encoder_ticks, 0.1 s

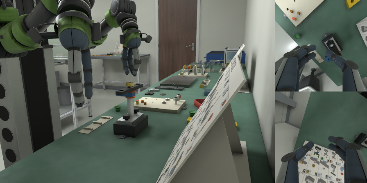R joints 11 -5 121 -29 -87 -137, 442 -348 212, 0 0 -100, -50 87 0, 38, tips 0 -28 145, 12 27 147, -12 27 147. L joints -28 -15 128 9 -77 166, 368 56 200, -3 3 -100, 74 -67 -4, 25, tips 0 21 144, 12 -21 146, -12 -21 146. Torso joints 816. Base. Camera 711 -693 313, -39 89 -23, 92 39 -3
2179,1994,3421,1721,1057,485,38,0,-28,145,12,27,147,-12,27,147,1735,1883,3505,2147,1172,3938,25,0,21,144,12,-21,146,-12,-21,146,816,0,0,2048

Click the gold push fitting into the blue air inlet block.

2179,1995,3420,1721,1057,485,38,0,-28,146,12,27,146,-12,27,147,1810,1781,3496,2114,1284,3963,7,0,8,139,12,-11,143,-12,-10,143,816,0,0,2048
